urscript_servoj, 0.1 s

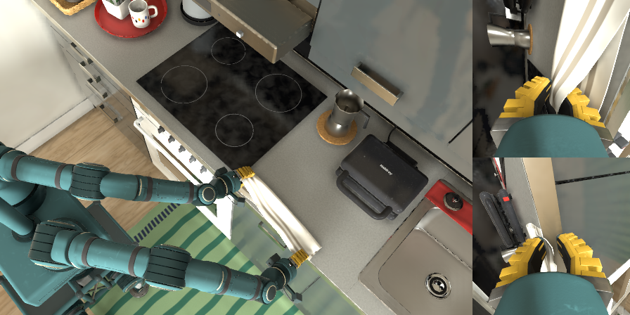R joints 53 45 -3 80 97 37 132, 561 -667 898, 87 -8 -48, -48 4 -88, 19. L joints -65 92 -37 56 103 -26 32, 642 -357 932, 91 -16 -37, -37 6 -93, 0. Torso joints 97. Camera 170 -710 2226, 34 30 -89, 71 -71 3
servoj([0.9310, 0.7875, -0.0561, 1.3997, 1.6892, 0.6505, 2.3027]) # right
rq_move(200) # right
servoj([-1.1318, 1.6013, -0.6390, 0.9807, 1.8000, -0.4469, 0.5533]) # left
rq_move(254) # left
set_torso([0.097])

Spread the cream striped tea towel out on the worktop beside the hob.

servoj([0.9658, 0.7944, -0.0166, 1.4078, 1.7752, 0.7143, 2.2057]) # right
rq_move(248) # right
rq_move(255) # left
